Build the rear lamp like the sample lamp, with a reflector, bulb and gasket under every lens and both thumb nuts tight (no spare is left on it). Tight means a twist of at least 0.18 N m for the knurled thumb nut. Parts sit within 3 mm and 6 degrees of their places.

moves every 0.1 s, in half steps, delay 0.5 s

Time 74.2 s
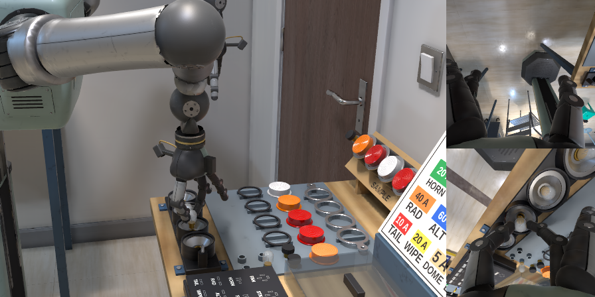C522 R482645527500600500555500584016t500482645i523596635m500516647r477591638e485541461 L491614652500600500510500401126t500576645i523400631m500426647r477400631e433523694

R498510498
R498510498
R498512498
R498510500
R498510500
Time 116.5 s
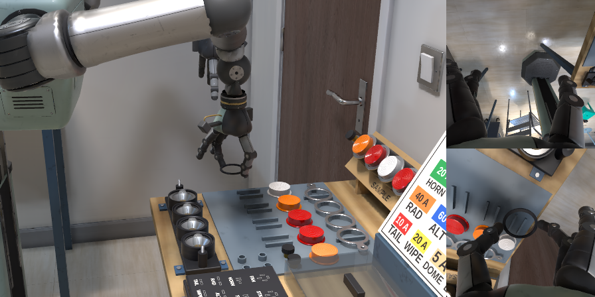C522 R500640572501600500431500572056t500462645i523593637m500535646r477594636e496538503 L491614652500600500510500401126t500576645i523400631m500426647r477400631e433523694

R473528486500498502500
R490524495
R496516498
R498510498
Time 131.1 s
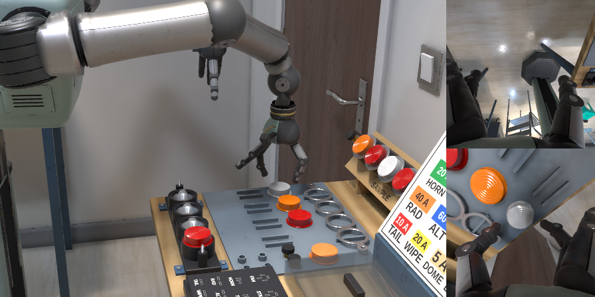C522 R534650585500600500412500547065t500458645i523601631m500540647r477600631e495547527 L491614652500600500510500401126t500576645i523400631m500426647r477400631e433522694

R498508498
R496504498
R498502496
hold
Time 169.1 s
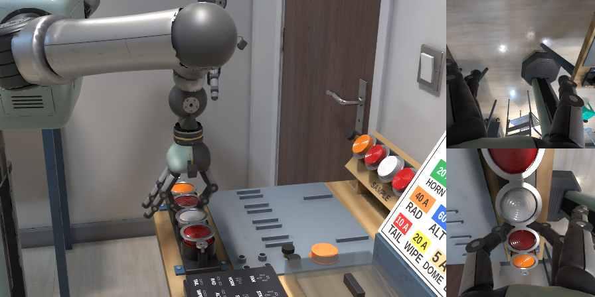C522 R481646535500600500402500479027t500476645i523589640m500521646r477589640e489544469 L491614652500600500510500401126t500576645i523400631m500426647r477400631e433523694

hold
hold
hold
R498502498
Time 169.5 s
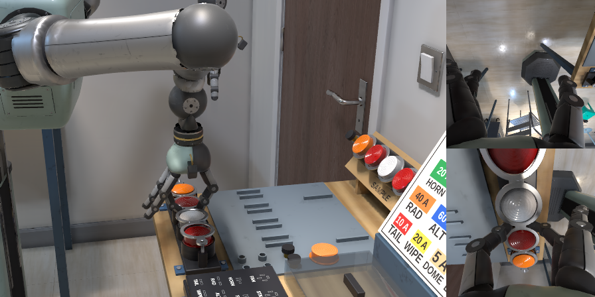C522 R481646535500600500402500479027t500476645i523589640m500521646r477589640e490544469 L491614652500600500510500401126t500576645i523400631m500426647r477400631e433523694

R500506498
R500508498
R498510498
R498510498
R498510498
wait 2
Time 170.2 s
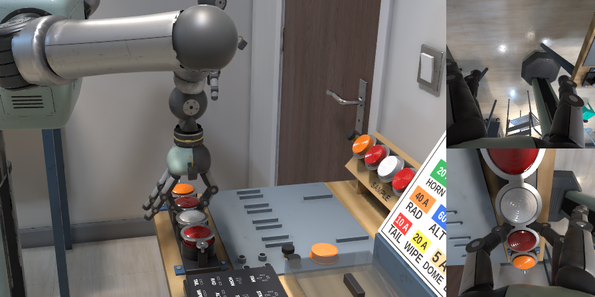C522 R481647535500600500402500479027t500476645i523589640m500521646r477589640e490545469 L491614652500600500510500401126t500576645i523400631m500426647r477400631e433523694

hold
hold
R498500498t500503499i500503498m500496499r500503498
Rt500501500i500501499m500499500r500501499
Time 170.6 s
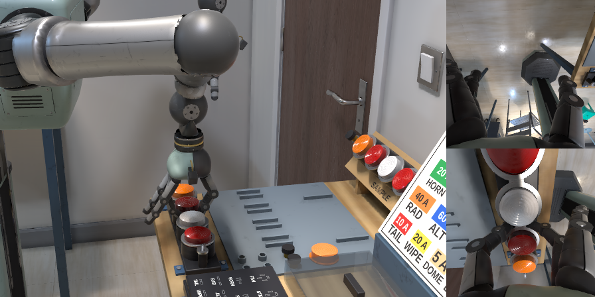C522 R481650535500600500402500479027t500476645i523589640m500521646r477589640e490546469 L491614652500600500510500401126t500576645i523400631m500426647r477400631e433523694

Rt500499500i500501500m500501500r500501500
hold
Rt500499500m500501500
Rt500498500m500501500
Rt500495500i500498501m500504500r500499501
Rt500495500m500505500r500498502
Ri500497502m500503500
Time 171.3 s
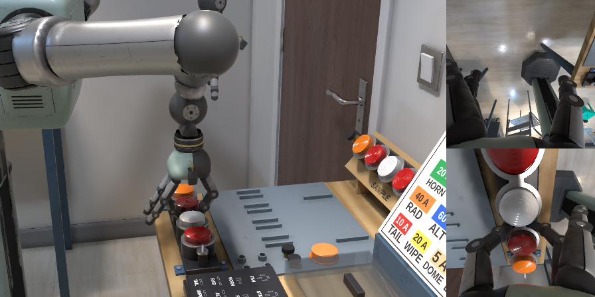C522 R481650535500600500402500479029t500475645i523588641m500522647r477588641e490546469 L491614652500600500510500401126t500576645i523400631m500426647r477400631e433523694

Rt500499500i500507495r500507495
R500490498i500512491r500510492
R506462496500506500500i500511492r500509494
R521444489500512500500i500510492r500510492
R549456475500520500500i500506495
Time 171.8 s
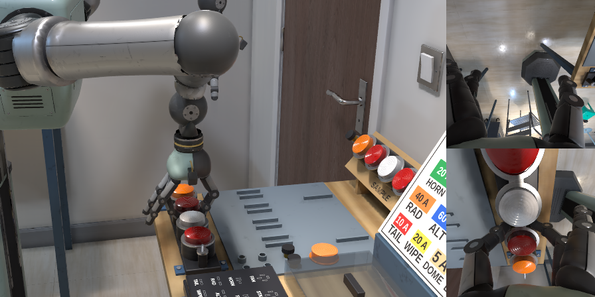C522 R481650535500600500402500479037t500471645i523587641m500526647r477588641e490546469 L491614652500600500510500401126t500576645i523400631m500426647r477400631e433523694

R574476463500526500500i500504496r500507494
R587490456500530500500e480494467
R591498454500532500500r500502498
R591500456500534498500i500501499
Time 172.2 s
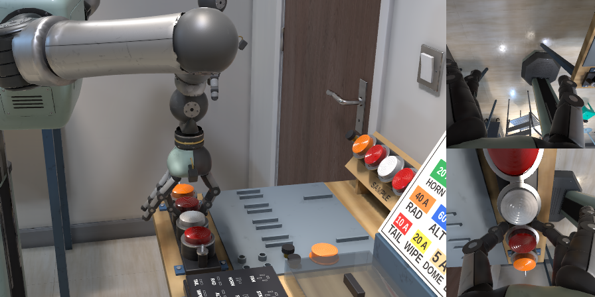C522 R482645534500600500402500482038t500471645i523597634m500527647r477594637e488542467 L491614652500600500510500401126t500576645i523400631m500426647r477400631e433523694

R589500456500534498500r500501499
R587500456500534498500
R587502456500534498500
R580512461498532500500e511506515
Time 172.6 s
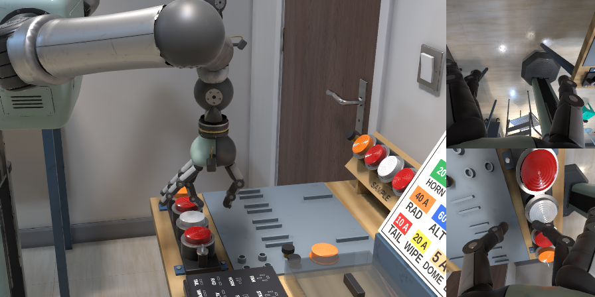C522 R498640526499600500400499502038t500471645i523601630m500527647r477601630e484541459 L491614652500600500510500401126t500576645i523400631m500426647r477400631e433523694

R564524470498528500500
R539538484500520498500
R513542491500514498500
R500526496500508498500
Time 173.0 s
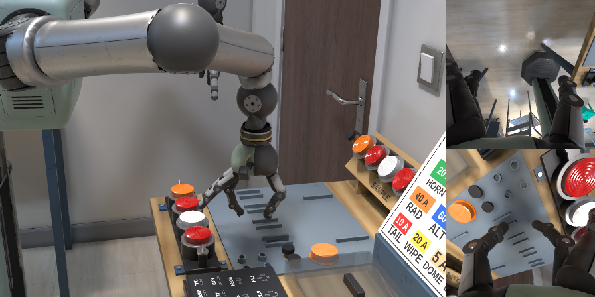C522 R519640517500600501404500528038t500471645i523602629m500527647r477602629e483543458 L491614652500600500510500401126t500576645i523400631m500426647r477400631e433523694

hold
hold
hold
hold
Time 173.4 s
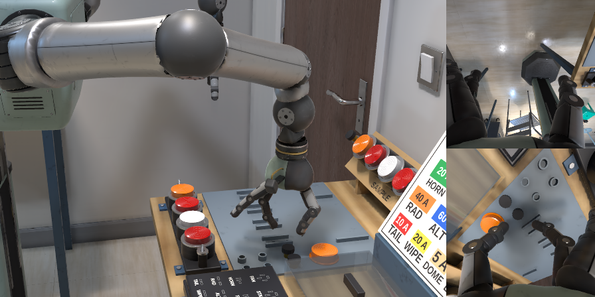C522 R530647511499600500411499545038t500471645i523602629m500527647r477602629e486547460 L491614652500600500510500401126t500576645i523400631m500426647r477400631e433523694

R500514500
R498528500
R498528500
R498522500
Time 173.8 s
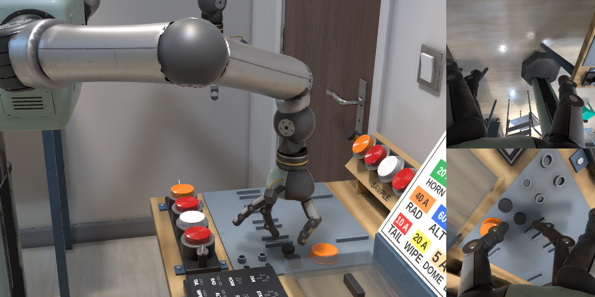C522 R531649511500600500412500547038t500471645i523602629m500527647r477602629e486548460 L491614652500600500510500401126t500576645i523400631m500426647r477400631e433523694

R498514500
R498508498
R498506498
R498504498
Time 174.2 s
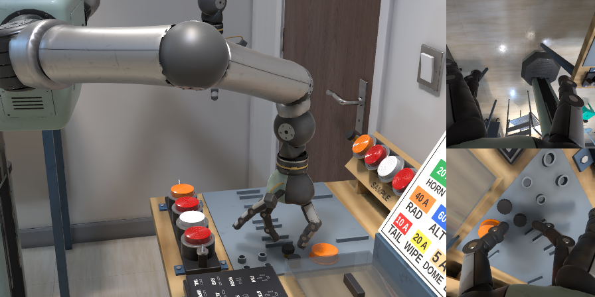C522 R531653511500600500412500547038t500471645i523602629m500527647r477602629e486550461 L491614652500600500510500401126t500576645i523400631m500426647r477400631e433523694

hold
hold
Rt500503500m500498500
Rt500506500m500495500
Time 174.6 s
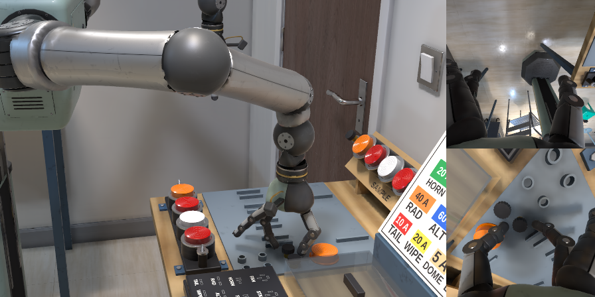C522 R531656511500600500412500547038t500471645i523602629m500527647r477602629e487552461 L491614652500600500510500401126t500576645i523400631m500426647r477400631e433523694

hold
Rt500506500m500495500
Rt500506500m500495500
Rt500506500m500495500
Rt500506500m500495500
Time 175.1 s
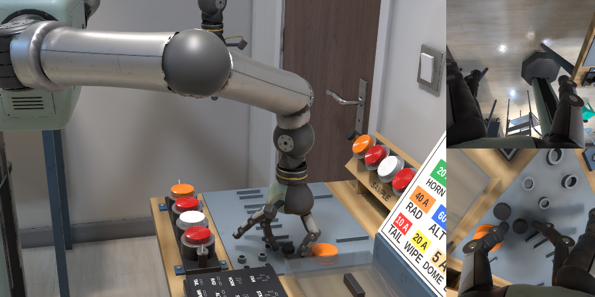C522 R531657511500600500412500547035t500473645i523602629m500525647r477602629e487552461 L491614652500600500510500401126t500576645i523400631m500426647r477400631e433523694

Rt500502499m500499499
Rt500504498i500499502m500494498r500497502
Rt500503498i500497503r500495504
Rt500504499i500495504m500493498r500494505
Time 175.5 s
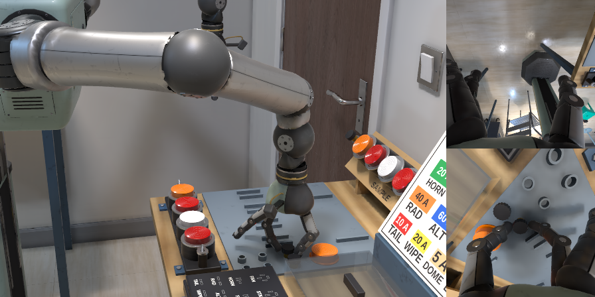C522 R531657511500600500412500547023t500479645i523602629m500520647r477602629e487552461 L491614652500600500510500401126t500576645i523400631m500426647r477400631e433523694

Ri500494505r500495504
Ri500494505r500495504
Ri500495504r500495504
Ri500495504r500496503
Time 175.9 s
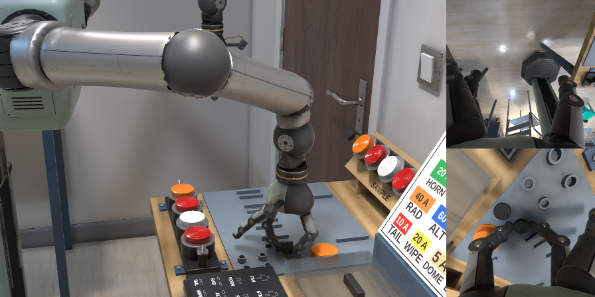C522 R531657511500600500412500547021t500480645i523602630m500519647r477600631e487552461 L491614652500600500510500401126t500576645i523400631m500426647r477400631e433523694

hold
hold
R498468498
R498438498i500501499r500499500
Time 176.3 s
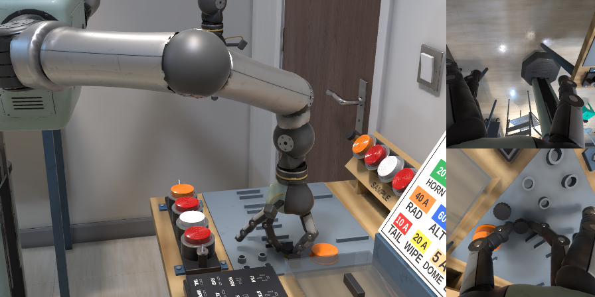C522 R531657511500600500412500547021t500480645i523595635m500519647r477594636e487552461 L491614652500600500510500401126t500576645i523400631m500426647r477400631e433523694

R498424502e494458498
R492430506
R476442528i500499501e499464510
R453460547e501462518
R434476566e508470528
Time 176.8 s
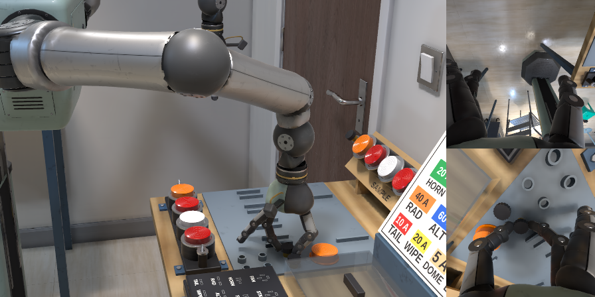C522 R531652511500600500412500547021t500480645i523592638m500519647r477592638e486549460 L491614652500600500510500401126t500576645i523400631m500426647r477400631e433523694

R423492575i500501499e516488533
R417500581e520500539
R419500581e523500547
R421502581i500499500
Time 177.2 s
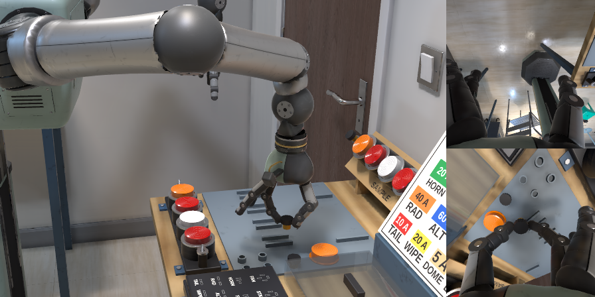C522 R527639515500600500412500547021t500480645i523593637m500519647r477591638e485540461 L491614652500600500510500401126t500576645i523400631m500426647r477400631e433523694

R423500581
R423500577e521478575
R423496577e515470583
R423494577e515486583
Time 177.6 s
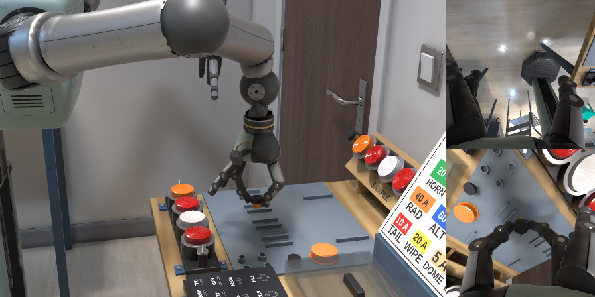C522 R511637532501600500412501547021t500480645i523593637m500519647r477591638e488538469 L491614652500600500510500401126t500576645i523400631m500426647r477400631e433523694

R421496577e513502585
R424498573e511502585
R432500564
R449504547
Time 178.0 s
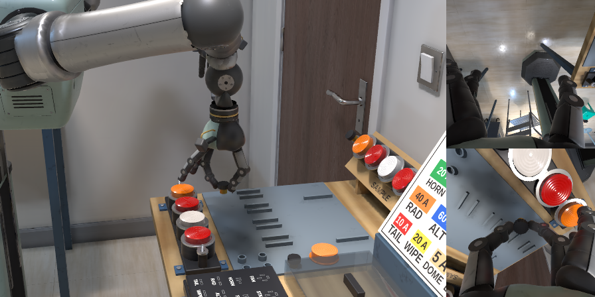C522 R495637549501600500412501547021t500480645i523591638m500519647r477591638e493534485 L491614652500600500510500401126t500576645i523400631m500426647r477400631e434523694

R468512528
R485514511
R494514502
R498510498
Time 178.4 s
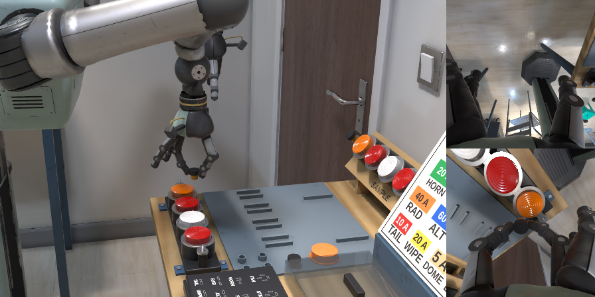C522 R479637566500600500412501547021t500480645i523591638m500519647r477591638e495534504 L491614652500600500510500401126t500576645i523400631m500426647r477400631e434522694

R500506498
hold
hold
hold
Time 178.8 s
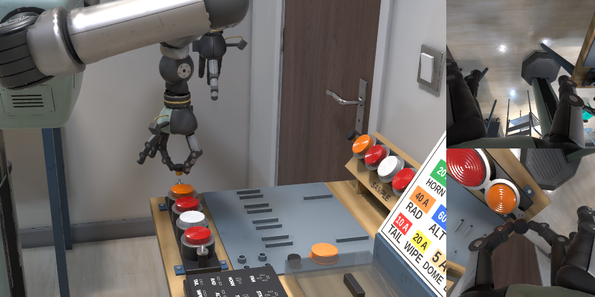C522 R473640572500600500412500547021t500480645i523591638m500519647r477591638e496537510 L491614652500600500510500401126t500576645i523400631m500426647r477400631e434523694

hold
hold
hold
R498504498
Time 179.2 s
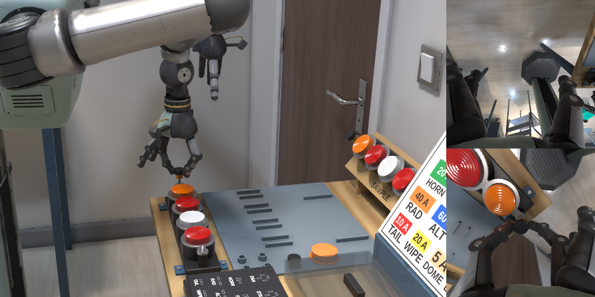C522 R473641572500600500412500547021t500480645i523591638m500519647r477591638e496538510 L491614652500600500510500401126t500576645i523400631m500426647r477400631e434523694

R498508496
R498510496
R498510498
R498510500
R498508500
R498504498
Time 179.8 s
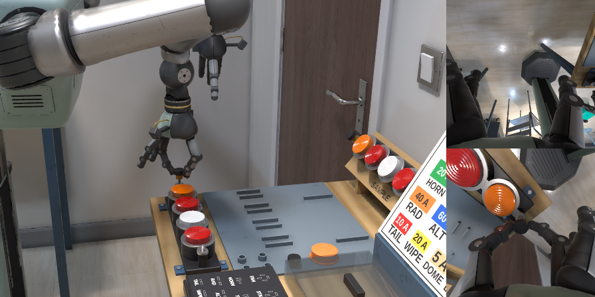C522 R473642572500600500412500547021t500480645i523591638m500519647r477591638e496538510 L491614652500600500510500401126t500576645i523400631m500426647r477400631e434523694

R498498498
hold
hold
hold
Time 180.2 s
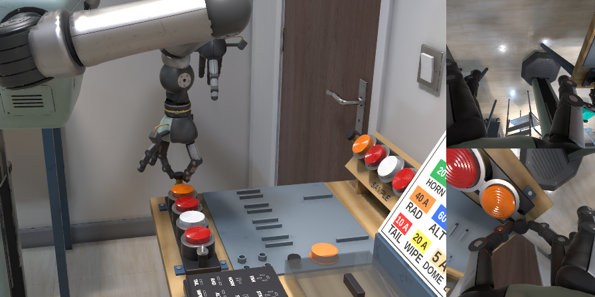C522 R473644572500600500412500547021t500480645i523591638m500519646r477591638e496540511 L491614652500600500510500401126t500576645i523400631m500426647r477400631e434523694

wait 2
Rm500495499
Rt500502499m500498499
Rt500499500m500501500
hold
Rt500499500m500501500
Rt500499500m500501500
Rt500498500m500502500
Rt500493500i500502499m500505500r500502499
Rt500492500i500507496m500507500r500507495
Rt500494499i500508494m500505500r500508494
Ri500508494r500508494
Rm500501500r500506496
R498498496i500504497r500504497
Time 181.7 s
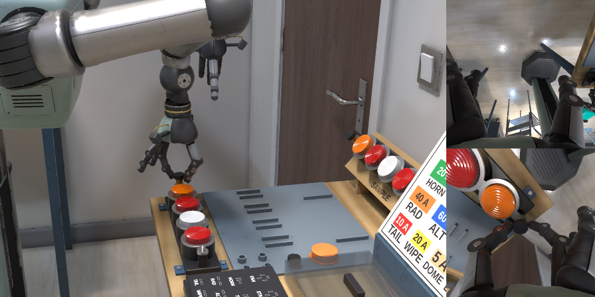C522 R473644572500600500412500547027t500477646i523591637m500522647r477591638e496540511 L491614652500600500510500401126t500576645i523400631m500426647r477400631e434523694

R511488481500498500500r500502498
R530472462500496500500
R548474441500494500500
R565486422500494500500
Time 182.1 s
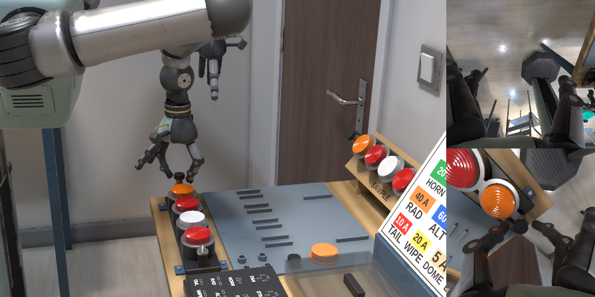C522 R473644572500600500412500547037t500471645i523601631m500526647r477600631e496540511 L491614652500600500510500401126t500576645i523400631m500426647r477400631e434523694

R577496411500492498500m500489498
R573500411500492500500m500496499e482494409
R573500411500492500500m500499500e477494413
R571500411500492498500e475498421
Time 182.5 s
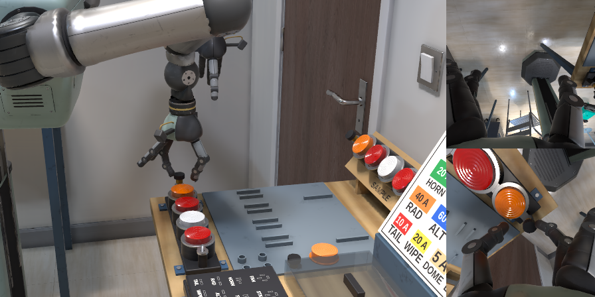C522 R478640565500600500410500544047t500471645i523602630m500536648r477602629e496537501 L491614652500600500510500401126t500576645i523400631m500426647r477400631e434523694

R571500411500490498500
R575498413500490500500
R575498415498492500500
R573498417498492498500
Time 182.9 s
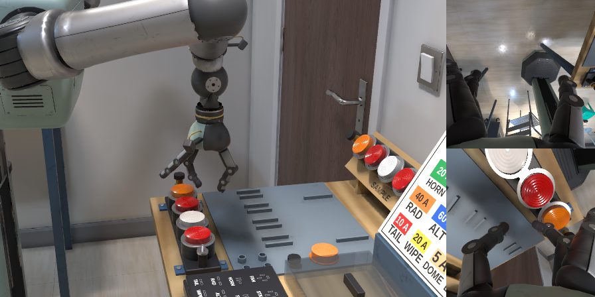C522 R495640546500600500408500539038t500471645i523602630m500526646r477602629e492536480 L491614652500600500510500401126t500576645i523400631m500426647r477400631e434523694

R569500418500492498500e482500467
R567500414500492500500e482500473
R565504418500492498500e489504483
R562512426500492498500e497516488
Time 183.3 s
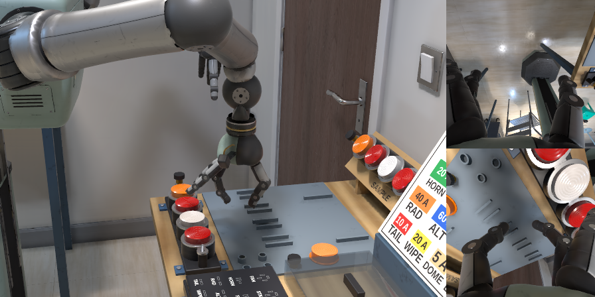C522 R511640527499600500405499532038t500471645i523602630m500527647r477602629e486536466 L491614652500600500510500401126t500576645i523400631m500426647r477400631e433523694

R545528447500494498500e505534492
R520548471498496500500e510542499
R505538488
R500514498500498498500
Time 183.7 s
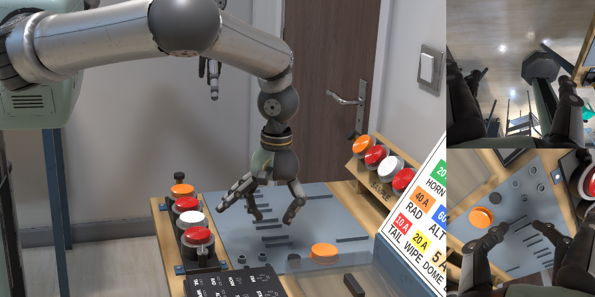C522 R526641509500600500404500526038t500471645i523602630m500527647r477602629e482537459 L491614652500600500510500401126t500576645i523400631m500426647r477400631e433523694

hold
hold
hold
hold
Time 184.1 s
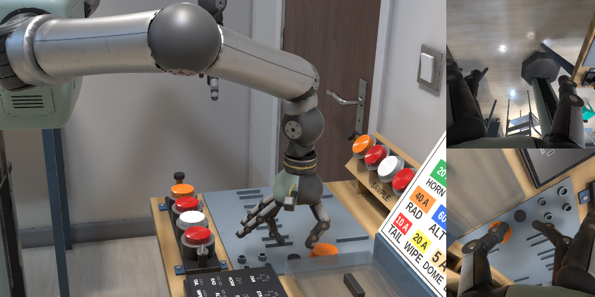C522 R533649501499600500403499523038t500471645i523602630m500527647r477602629e483543458 L491614652500600500510500401126t500576645i523400631m500426647r477400631e433523694

R500516500
R498530500
R498530498
R498520498
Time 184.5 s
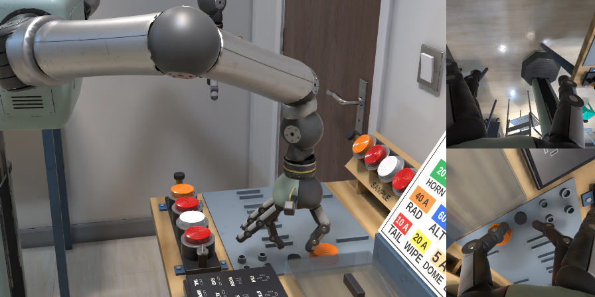C522 R533649502500600500403500522038t500471645i523602630m500527647r477602629e483543457 L491614652500600500510500401126t500576645i523400631m500426647r477400631e433523694

R496514498
R496508500
R498504500
R498502500
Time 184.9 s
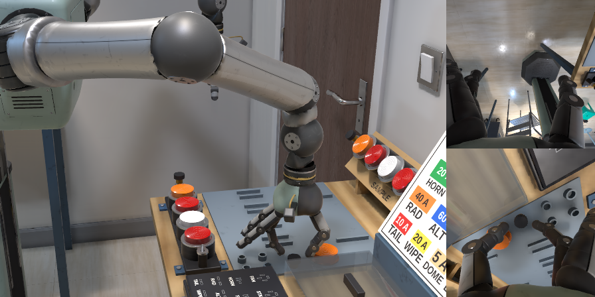C522 R533654502500600500403500522038t500471645i523602630m500527647r477602629e484546458 L491614652500600500510500401126t500576645i523400631m500426647r477400631e433523694

hold
hold
hold
Rt500503500m500497500
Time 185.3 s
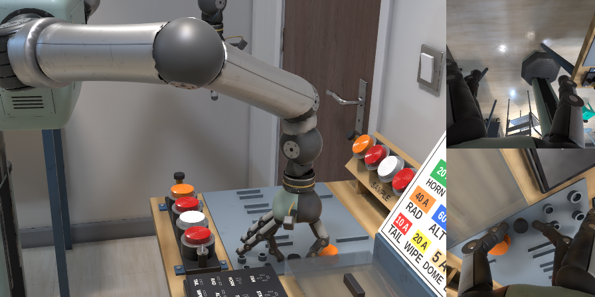C522 R533656502500600500403500522038t500471645i523602630m500527647r477602629e484547458 L491614652500600500510500401126t500576645i523400631m500426647r477400631e433523694

Rt500504500m500495500
hold
Rt500504500m500495500
Rt500504500m500495500
Rt500504500m500495500
Rt500504500m500495500
Rt500504500m500495500
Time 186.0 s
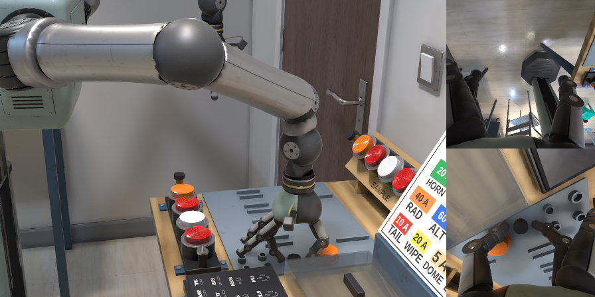C522 R533656502500600500403500522033t500473645i523602630m500524647r477602629e484548458 L491614652500600500510500401126t500576645i523400631m500426647r477400631e433523694

Rt500501500m500498499
Rt500502499i500499501m500495498r500498502
Ri500497503r500496503
Rt500504499i500496504m500494498r500496504
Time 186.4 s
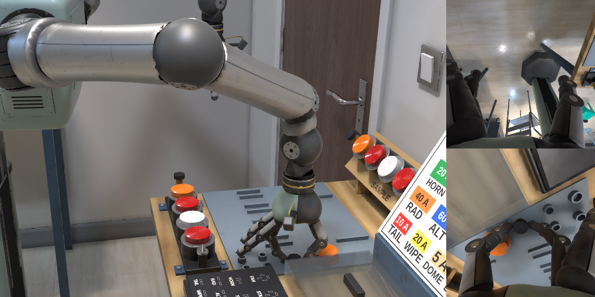C522 R533656502500600500403500522024t500477645i523602630m500519647r477602629e484548458 L491614652500600500510500401126t500576645i523400631m500426647r477400631e433523694

Rr500495504
Ri500497503r500495504
Rr500494505
Rr500494504
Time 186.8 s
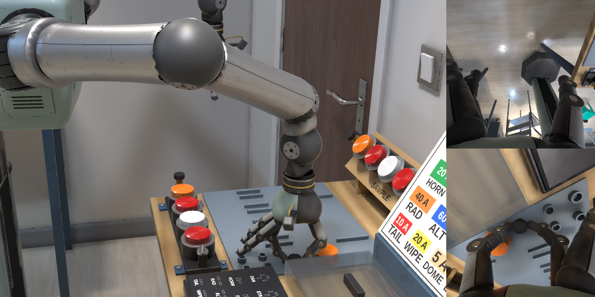C522 R533656502500600500403500522022t500478645i523601631m500518646r477601630e484548458 L491614652500600500510500401126t500576645i523400631m500426647r477400631e433523694

hold
R500484498i500499501r500498501 L495502484500478500500t500497500i500498498m500504500r500498498
R500460498r500499500 L489506457500438500500t500493500m500507500
R498440500500494500500 L484510437500410500500t500490500m500510500e535494480
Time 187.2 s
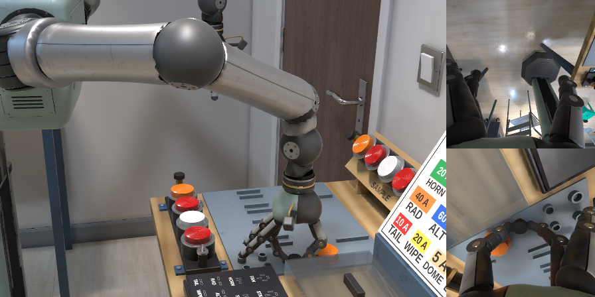C522 R533656502500600500403500522021t500478645i523596635m500517646r477595635e484548458 L491614652500600500510500401126t500576645i523400631m500426647r477400631e433523694

R494434500500484500500 L482514429500400500500t500489500i500497497m500510500r500497497e541492475
R488438499500468500500 L484514431500398500500t500490500m500511500e542496473
R464450494500442500500 L482514431500398500500t500492500m500511500e544500473
R445460493500422500500 L480516431500398500500t500494500m500511500e546502469
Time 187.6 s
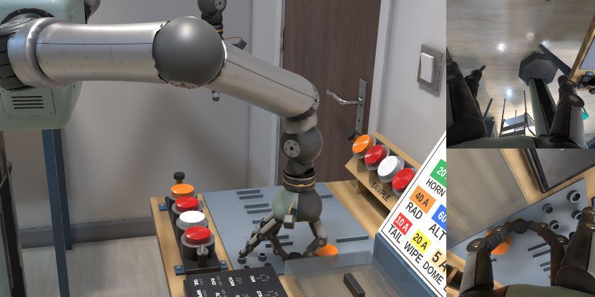C522 R533653501500600500403500522021t500478645i523596635m500517646r477591638e484546458 L491615648500600500531500405125t500573645i523400632m500430647r477400632e435523693

R439476494500410500500 L480516429500398498500t500494500m500511500e546502467
R441494494498406502500 L482514431500400498500t500494499m500511500e546502463
R444500496500404502500e482504475 L484514431498398500500t500493499m500511500e550502459
R442500498500400500500e478510471 L484516429498396500500t500492499m500511500e553506455
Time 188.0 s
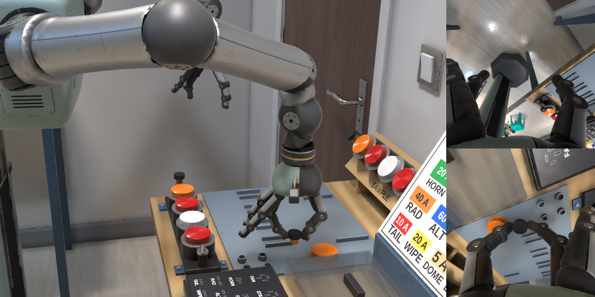C522 R530640501500600500400500497021t500478645i523595636m500517646r477590638e480538454 L487618633500600500587500451101t500561646i523401632m500443647r477401632e444522687

R442500496500398500500e476502475 L483514427500394500500t500491500m500512500e553508449
R441498494500400500500e477496479 L484514429500396500500t500491500m500512500e551508447
R440496496500400500500e477496479 L486512429498396500500t500491500m500512500e549510445
R440496496500398502500e479496481 L484514429498394500500t500491500m500505500e548514441
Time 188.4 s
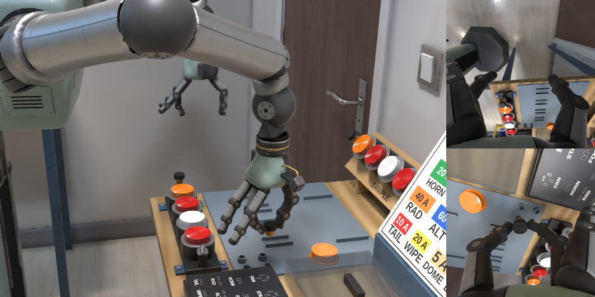C522 R517637500500600500425500434021t500478645i523595636m500517646r477590638e474535448 L483621618500600500597500524081t500554645i523401632m500455647r477401632e454522679

R440498496500396502500e479498481 L481516427500392500500t500491500m500505500e546516437
R440498496500396500500e477500481 L481516425500392500500t500490500e544518433
R446502495500406500500e479514479 L481516423498392498500t500489500e542522431
R456508497500422500500e487526481 L479516421498390498500t500496500e539524425
